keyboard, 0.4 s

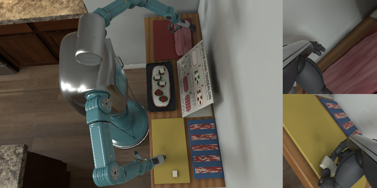R -39 1492 171, 0 100 0, 94 0 33, 11, tips 18 28 107, 18 64 108, 6 43 68. L 173 1436 1070, 0 100 0, -100 0 -1, 96, tips 15 32 111, 21 -125 112, 4 -125 113. Base. Camera 2367, -9 92 38, 100 9 0

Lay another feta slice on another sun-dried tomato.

R> r27 x11 middle 0 0 -4
